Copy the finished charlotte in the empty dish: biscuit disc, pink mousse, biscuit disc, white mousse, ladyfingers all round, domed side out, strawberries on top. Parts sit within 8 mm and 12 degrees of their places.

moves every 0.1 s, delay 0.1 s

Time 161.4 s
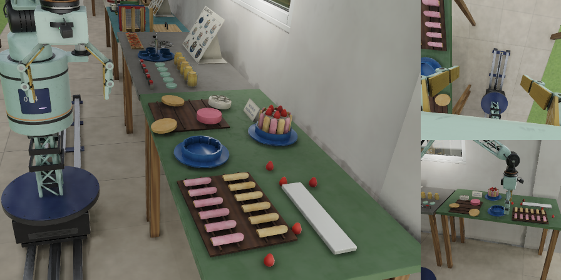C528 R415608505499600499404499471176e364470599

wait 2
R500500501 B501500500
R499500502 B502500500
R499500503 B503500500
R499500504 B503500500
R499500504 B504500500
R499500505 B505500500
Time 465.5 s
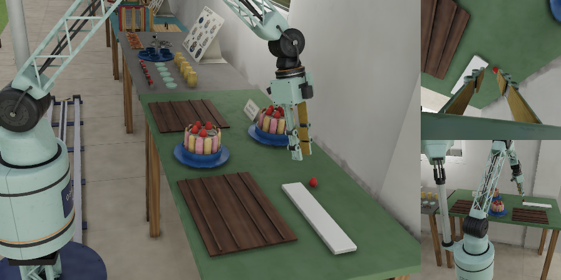C528 R586653531526594478567499574042e467504547

R524515492498491497500
R520515493498492498500
R516515494499493498500
R512517496499494498500
R508517497499495499500
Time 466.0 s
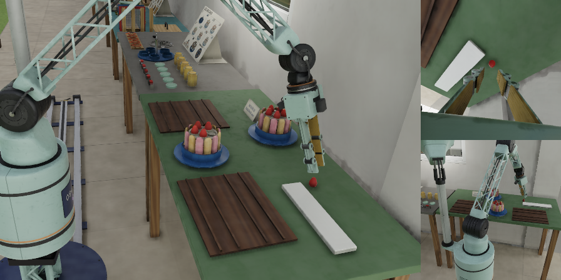C528 R597661527530593481555500583042e476512544

R504515499
R500514499
R499512500
R500510500500499499500
R500508501
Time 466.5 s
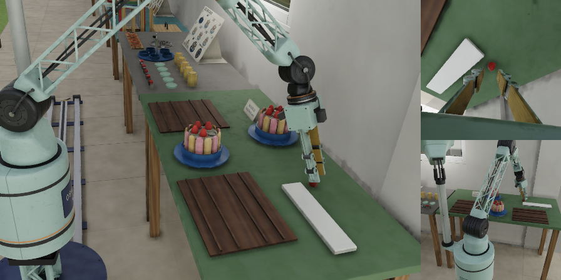C528 R598669526532593481552500585042e480516543

R500506501
R500504500
R500503500
hold
R499500500
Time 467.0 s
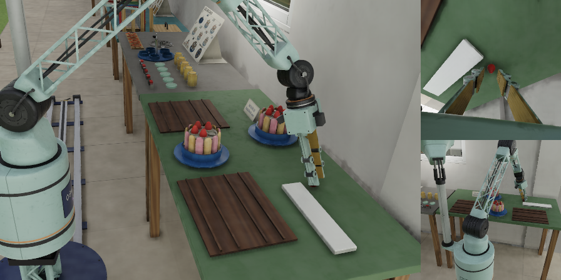C528 R599671527532593481552500586042e481517543

hold
hold
R500503500
R500505499
R500506499
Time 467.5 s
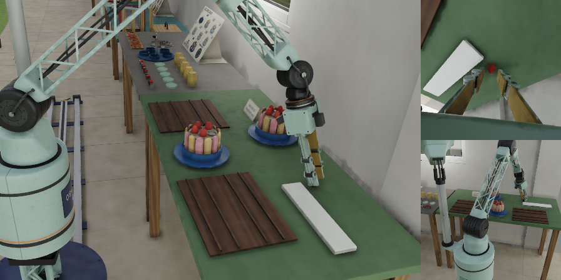C528 R598672527532593481552500586042e481517543

R500504500
R500502500
hold
hold
R500500500500500500481
hold
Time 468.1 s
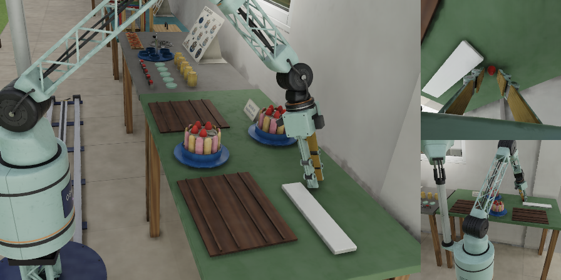C528 R598674526532593481552500586042e482518543

hold
hold
hold
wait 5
R500497500
R500492500
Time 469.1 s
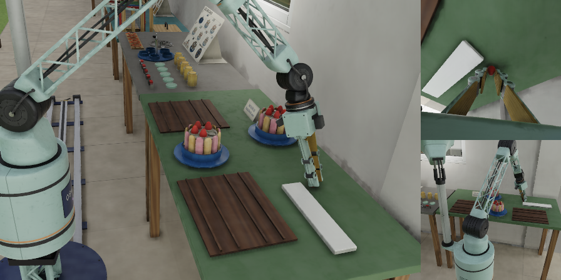C528 R598673526532593481552500586025e482518543

R500486501
R499481501
R495474502
R489469504
R477473509500499500500
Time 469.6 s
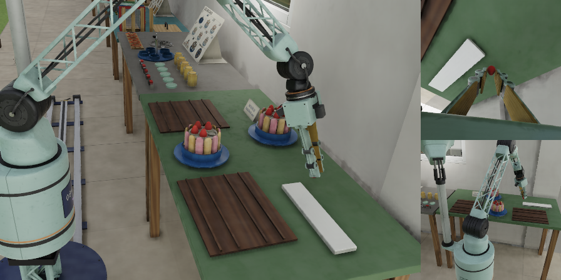C528 R597663527532593481552499586025e477514543

R467479513499498500500
R461482516499498501500
R460484517500498502500
R460487516500497502500
R460489516500497502500
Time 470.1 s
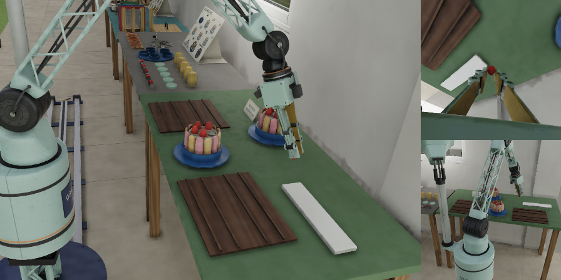C528 R578652535534592481548500588025e461499547

R461490518500498502500
R461491518500498503500
R460492519501497503500
R459492519501497503500
R460490518500497503500
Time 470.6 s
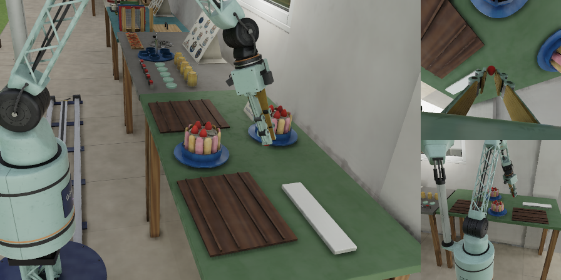C528 R556647545535592483543500590025e443488551

R463490517500496503500
R465491516501497502500
R467494517501497502500
R468495517501497502500
R470496515501497502500
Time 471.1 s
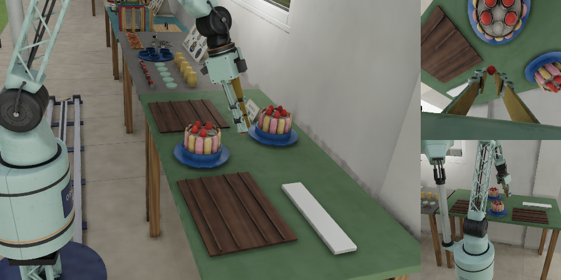C528 R536642555536592485537501593025e426480553

R471496513501497502500
R473497511501497502500
R475497510501497502500
R477498509501497502500
R480501508501498501500
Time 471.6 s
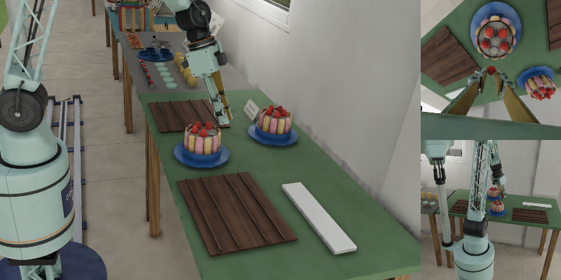C528 R522639561536592488531500595025e413476554

R481504507501498501500
R487509505500498501500
R491512503
R496513502
R497512501
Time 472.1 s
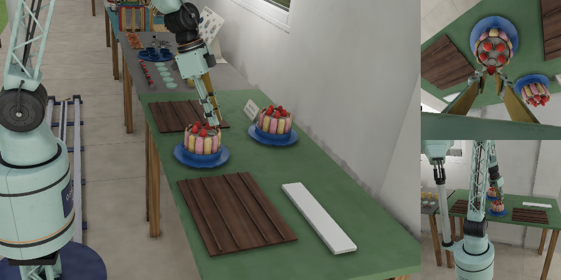C528 R514643564536593489529500596025e409474555

R499510501501500501500
R500507501
R500504500
R500504500
hold
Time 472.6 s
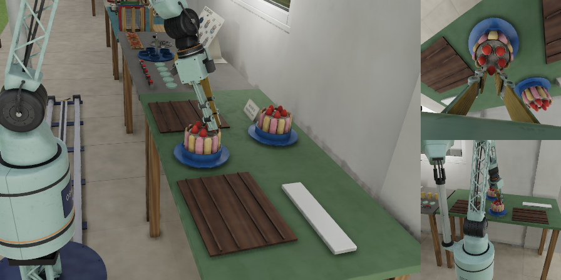C528 R513647564535593490529500596025e413476555

hold
hold
hold
hold
R500502499
R500504499
